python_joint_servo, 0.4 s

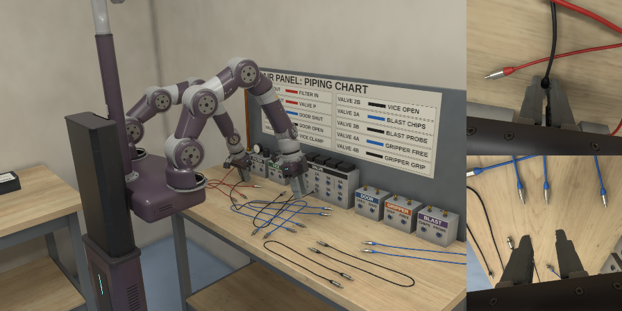R joints 14 25 27 100 -32 25 93, 434 -332 143, 5 -24 -97, 98 20 0, 32. L joints -10 55 17 81 -19 11 30, 564 118 33, 29 1 -96, -4 100 0, 12. Torso joints 795. Base. Camera -624 -1283 802, 59 73 -34, 76 -64 -6
right.servo_j([0.243, 0.429, 0.475, 1.750, -0.561, 0.430, 1.631])
right.gripper.move(0.032)
left.servo_j([-0.167, 0.960, 0.299, 1.418, -0.338, 0.187, 0.530])
left.gripper.move(0.012)
torso.move(0.795)
base.move(0.000, 0.000, 0.000)

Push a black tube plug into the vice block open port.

left.servo_j([-0.254, 0.973, 0.227, 1.354, -0.258, 0.318, 0.503])
left.gripper.move(0.000)
base.move(0.000, 0.000, -0.001)
